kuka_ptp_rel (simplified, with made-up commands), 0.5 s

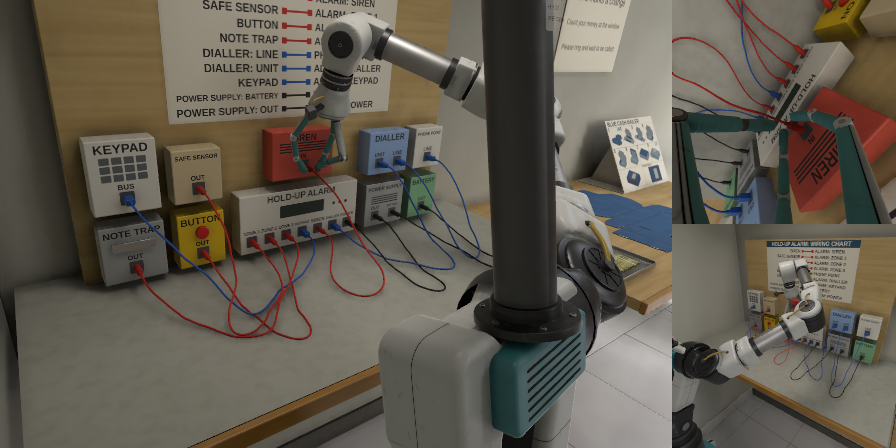R joints 141 48 -102 82 -82 94 -140, 681 -266 210, 34 -5 -94, 93 -13 35, 24, tips 0 -19 167, 15 9 200, -16 8 200. Torso joints 173. Base. Camera -79 362 495, 68 -63 -39, -66 -75 5

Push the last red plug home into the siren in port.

PTP_REL {A1 0.04, A2 -0.01, A3 0.03, A4 0.01, A5 0.02, A6 0.06, A7 0.02}
GRIP(0.0)
SET_index({index_x -10.9, index_y -5.9, index_z -2.8})
SET_middle({middle_x 11.3, middle_y -4.7, middle_z -2.6})
